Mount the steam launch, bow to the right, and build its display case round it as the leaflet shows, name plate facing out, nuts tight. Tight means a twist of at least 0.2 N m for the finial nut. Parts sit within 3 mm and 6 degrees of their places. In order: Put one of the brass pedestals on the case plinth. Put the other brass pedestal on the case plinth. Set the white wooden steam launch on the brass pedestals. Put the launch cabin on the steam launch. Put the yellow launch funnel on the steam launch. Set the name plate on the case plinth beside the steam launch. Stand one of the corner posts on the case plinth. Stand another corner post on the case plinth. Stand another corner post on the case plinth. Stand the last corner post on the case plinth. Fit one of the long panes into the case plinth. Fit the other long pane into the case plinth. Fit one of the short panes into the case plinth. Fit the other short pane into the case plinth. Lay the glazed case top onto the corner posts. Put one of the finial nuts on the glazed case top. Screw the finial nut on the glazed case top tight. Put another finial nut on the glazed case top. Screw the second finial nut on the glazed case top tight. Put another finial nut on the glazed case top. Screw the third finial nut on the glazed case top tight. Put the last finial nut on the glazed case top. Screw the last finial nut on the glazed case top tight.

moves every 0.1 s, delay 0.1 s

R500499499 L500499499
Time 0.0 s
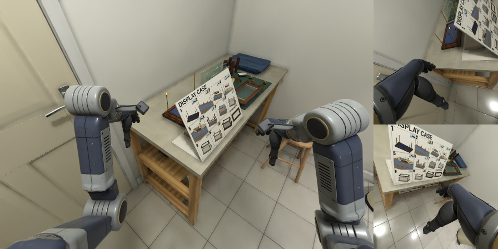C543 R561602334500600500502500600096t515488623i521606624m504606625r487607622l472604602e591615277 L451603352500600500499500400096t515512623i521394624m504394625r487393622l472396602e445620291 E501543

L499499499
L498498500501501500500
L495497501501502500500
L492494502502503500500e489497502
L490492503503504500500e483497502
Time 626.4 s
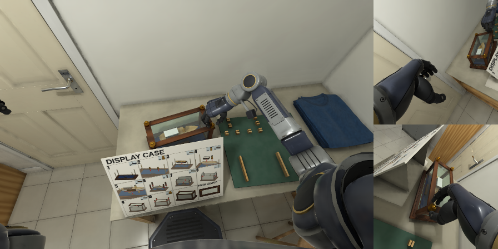C556 R528649350500600501402500480025t515527624i523567626m506566625r490540566l479539559e587612289 L385580302508598520465521409066t515494625i521413625m504413625r488412622l473411609e381590218 E491556

R500502500500453500500t500504500i500494500m500495500
R501505499500473500500t500504500m500496500
R501508499500497500500t500503500
R502508499500524500500t500499500i500498500m500501501
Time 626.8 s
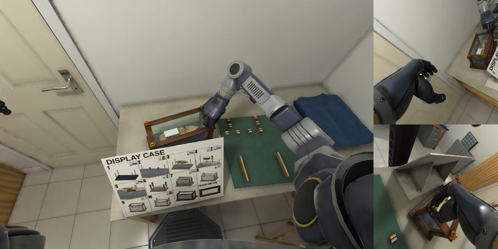C556 R528649350499600500426500433012t515532624i523560626m506559624r490540566l479539559e582601305 L385580302508598519465521409066t515494625i521413625m504413625r488412622l473411609e381590217 E491556

R503507499500544499500t501505499i500496499m500499501r500500499l500500499e517526463
R504507499499552499500t501512497i499493498m500497500r500500497l501500498e515530454
R503507499499554500500t502517495i499492497m500495499l501500497e506532450
R502506499500555500500r500500497
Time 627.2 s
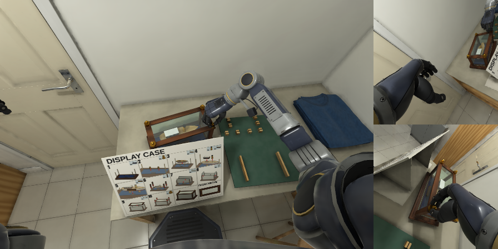C556 R527650350499600500401499490007t515534624i523556625m506557623r490540564l479539558e587610293 L385580303508598520465521409066t515494625i521413625m504413625r488412622l473411609e381590218 E491556

R501506499500554499500i499494498m500495500r500500497l501500497
R501506499499554500500t502513496r500500497
R501506499499554500500t502512496i499495498m499496500r500500497l500500498
R500506499499554500500t502510497i499496499m499497500r500500497l500500498
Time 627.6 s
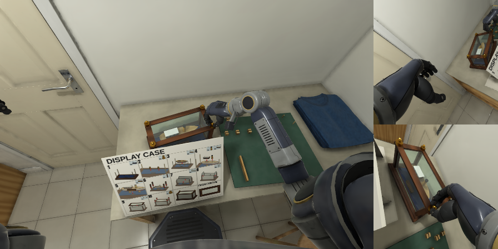C556 R527650351500600501424499565006t515535624i524556625m506556623r491540561l480539555e582623272 L385580303508598520465521409066t515494625i521413625m504413625r488412622l473411609e381590218 E491556

R501506500499554501500t501508497i499497499m500498500l500501498
R501506500499553501500t502507498i499498499r499501498
R501506500499552500500t502506499m500499501l500501499e484503506
R501506500499552500500t502507498m500498501r500501499l500501499e494497524
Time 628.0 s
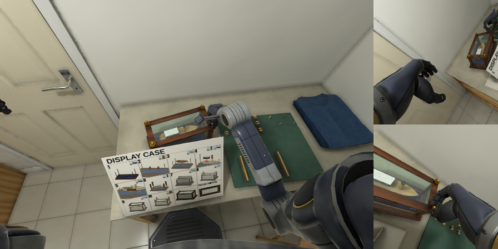C556 R527650351500600500494500600007t514534623i524556624m506556623r490541558l479540552e567630264 L385580303508598520465521409066t515494625i521413625m504413625r488412622l473411609e381590219 E491556

R501505500500551501500t501507498i499497499m500498500r500501499e495493535
R501501500500533501500t500503499i500499500m500499500
R500496499t500499500i500501500m500501500r500499501l500499501
R501495499t500498500i500502500m500502500r500499501
